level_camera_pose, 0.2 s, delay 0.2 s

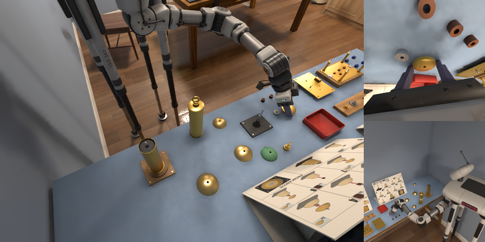R 406 602 481, 49 85 -19, 36 0 93, 57. Base. Camera 618, -6 81 59, 100 7 0
R602650370549585481536500593057 B500500500

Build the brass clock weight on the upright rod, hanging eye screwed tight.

R601649370549585481536500593043
